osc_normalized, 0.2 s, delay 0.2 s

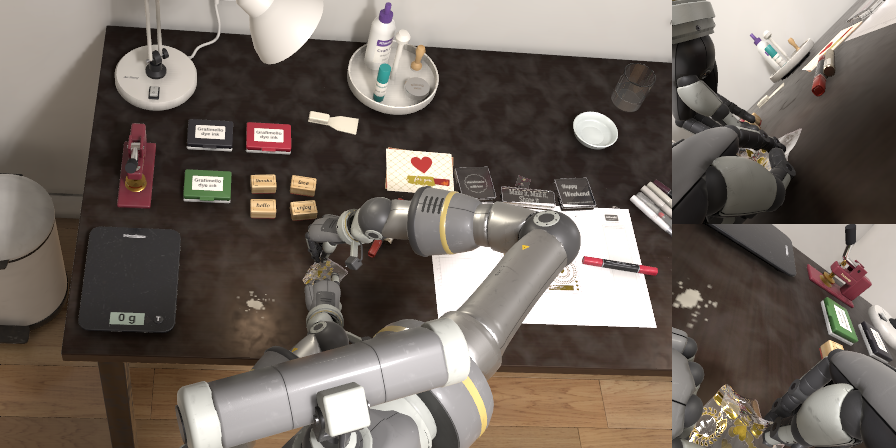R 539 -411 792, -6 -2 -100, 96 27 -6, 0, tips 12 34 106, 18 43 106, 3 41 107, -11 38 102, -24 40 92. L 477 -368 749, 25 -25 -93, -63 69 -35, 0, tips 27 -65 80, 24 -93 102, 5 -33 54, -8 -32 50, -18 -32 46. Camera -20 426 2360, 31 -48 -82, -72 -68 12

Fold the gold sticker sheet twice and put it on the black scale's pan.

[0.038, 0.006, -0.030, -0.001, 0.033, 0.000, 1.00, 0.000, 0.000, 0.000, 0.000, 0.000, 0.000, 0.000, 0.000, 0.000, 0.000, 0.000, 0.000, 0.000, 0.000, 0.000, 0.000, 0.000, 0.000, 0.000, 0.000, 0.000, 1.00, 0.000, 0.000, 0.000, 0.000, 0.000, 0.000, 0.000, 0.000, 0.000, 0.000, 0.000, 0.000, 0.000, 0.000, 0.000]
